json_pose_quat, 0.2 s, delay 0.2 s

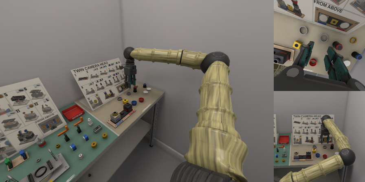R 705 -510 116, 2 1 -100, 19 -98 -1, 44. Base. Head -41 31. Camera 118 -61 491, 64 -57 -51, -66 -75 0
{"arm": {"position": [0.705, -0.510, 0.116], "rotation": [0.004, -0.995, -0.094, -0.010], "gripper": 0.044}, "base": [0.000, 0.000, 0.000], "head": [-0.723, 0.536]}

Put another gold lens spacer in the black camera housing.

{"arm": {"position": [0.761, -0.593, 0.099], "rotation": [0.001, -0.996, -0.094, -0.006]}, "head": [-0.722, 0.537]}
